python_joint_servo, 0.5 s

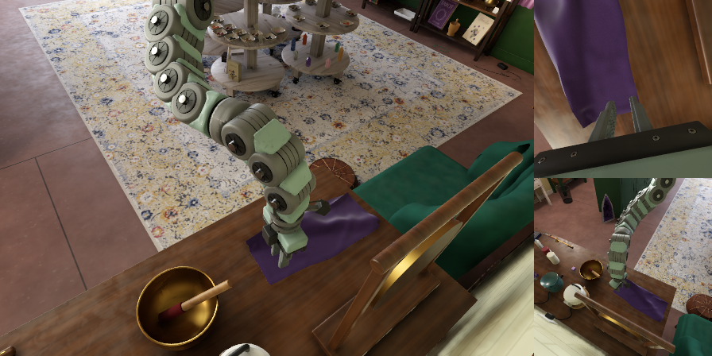R joints -26 4 25 20 48 -32 116, 570 -23 62, 0 1 -100, 99 -16 0, 26. Torso joints 566. Base. Camera 854 -314 775, -52 43 -74, 59 80 5
arm.servo_j([-0.449, 0.077, 0.431, 0.340, 0.842, -0.555, 2.019])
arm.gripper.move(0.026)
torso.move(0.566)
base.move(0.000, 0.000, 0.000)

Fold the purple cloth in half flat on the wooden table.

arm.servo_j([-0.439, 0.078, 0.434, 0.315, 0.839, -0.532, 1.931])
